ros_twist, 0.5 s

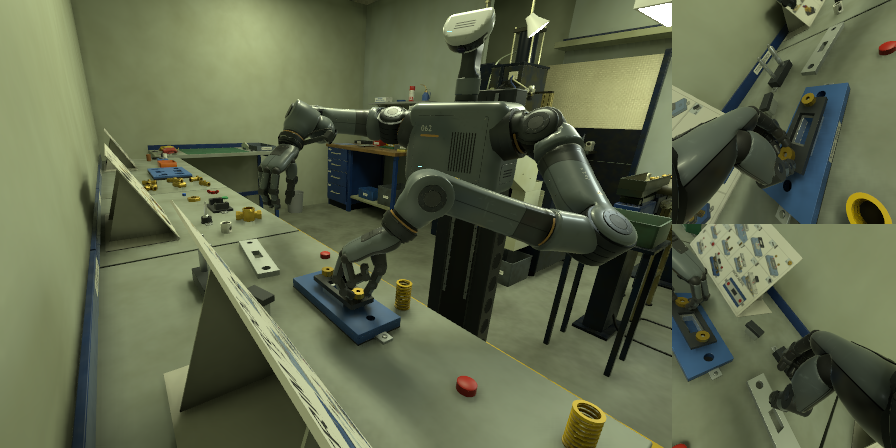R 565 -177 1037, 1 1 -100, 96 27 1, 32, tips 17 22 124, 26 71 125, 6 71 124, -13 40 67. L 582 110 922, 0 0 -100, -66 75 0, 16, tips 18 -34 122, 25 -67 124, 6 -65 124, -14 -42 56. Base. Camera 998 480 1232, -65 -69 -31, -73 68 2

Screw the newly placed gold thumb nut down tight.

right_twist: {linear: {x: 0.000, y: 0.000, z: 0.000}, angular: {x: 0.00, y: 0.00, z: 0.00}}
right_gripper: {position: 0.032}
right_thumb: {thumb_x: 0.000, thumb_y: 0.000, thumb_z: 0.000}
right_index: {index_x: 0.000, index_y: 0.000, index_z: 0.000}
right_middle: {middle_x: 0.000, middle_y: 0.000, middle_z: 0.000}
right_ring: {ring_x: 0.000, ring_y: 0.000, ring_z: 0.000}
left_twist: {linear: {x: 0.001, y: -0.001, z: 0.000}, angular: {x: 0.00, y: 0.00, z: -0.11}}
left_gripper: {position: 0.000}
left_thumb: {thumb_x: -0.001, thumb_y: 0.014, thumb_z: 0.007}
left_index: {index_x: 0.000, index_y: -0.009, index_z: 0.003}
left_middle: {middle_x: 0.000, middle_y: -0.007, middle_z: 0.003}
left_ring: {ring_x: 0.000, ring_y: 0.000, ring_z: 0.000}
cmd_vel: {linear: {x: 0.000, y: 0.000}, angular: {z: 0.000}}
